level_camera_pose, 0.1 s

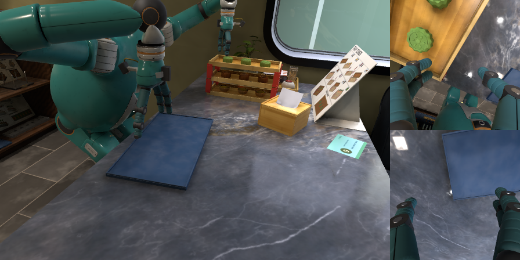R -91 285 606, 0 100 0, 31 0 95, 126, tips 0 -75 146, 12 74 147, -12 74 147. L 145 245 1288, 1 100 0, 13 0 -99, 76, tips 0 47 145, 12 -46 147, -12 -46 147. Base. Camera 472, 2 46 89, 100 -4 0
R477571402500600500531500595126t500500500i500500500m500500500 L536561572501600500513500401076t500500500i500500500m500500500 B500500500

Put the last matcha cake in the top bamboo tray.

L533561562500600500504500400086t500507500i500493500m500494500
